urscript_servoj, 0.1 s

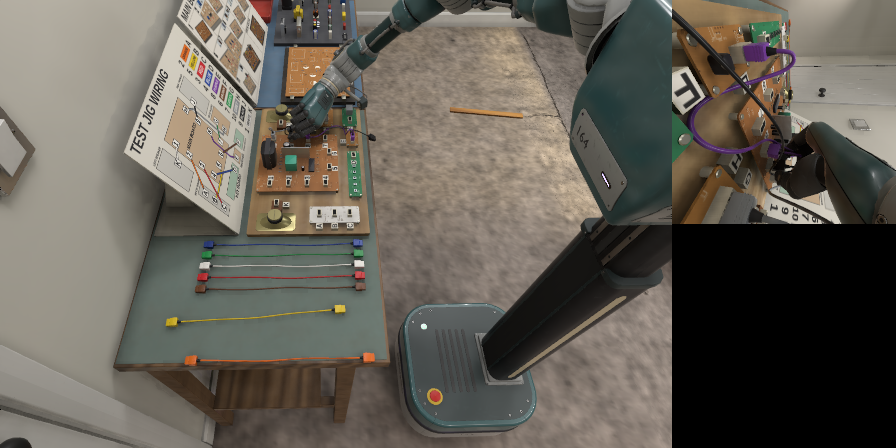R joints 56 65 -109 56 25 54 -12, 539 -426 827, 78 8 -62, 3 99 16, 2, tips 12 36 123, 17 60 125, 7 45 63, -10 42 56, -22 42 51. Torso joints 778. Base. Camera 455 369 1550, -3 -57 -82, -100 3 1
servoj([0.9720, 1.1346, -1.9029, 0.9718, 0.4438, 0.9431, -0.2112])
rq_move(251)
set_thumb([0.012, 0.036, 0.123])
set_index([0.017, 0.060, 0.125])
set_middle([0.007, 0.045, 0.063])
set_ring([-0.010, 0.042, 0.056])
set_little([-0.022, 0.042, 0.051])
set_torso([0.778])
set_base([0.000, 0.000, 0.0000])

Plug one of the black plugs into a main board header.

servoj([0.9666, 1.1299, -1.9011, 0.9675, 0.4466, 0.9429, -0.2147])
rq_move(255)
set_thumb([0.018, 0.060, 0.113])
set_index([0.020, 0.037, 0.115])
set_ring([-0.010, 0.042, 0.057])
set_base([0.000, 0.000, -0.0001])
